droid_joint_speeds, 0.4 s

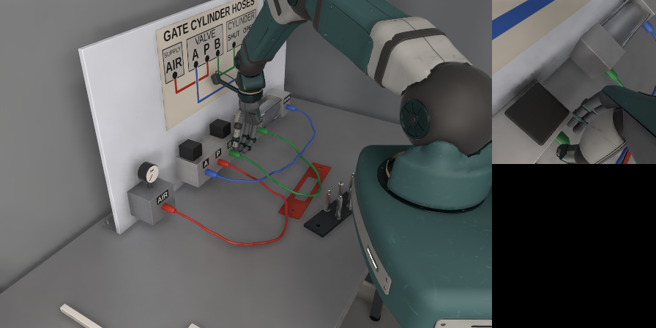R joints 67 71 63 46 54, 333 -544 80, 31 51 -80, -41 -69 -60, 28, tips 14 26 124, 20 70 125, 5 69 125. Torso joints 860. Base. Camera 307 496 713, 1 -83 -55, -100 -1 0

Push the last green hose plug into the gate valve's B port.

[0.14, -0.63, 0.78, -0.16, -0.01, 0.62, 0.000, 0.000, 0.000, 0.002, -0.005, 0.000, 0.000, 0.000, 0.000, 0.000, 0.000, 0.000, 0.000]
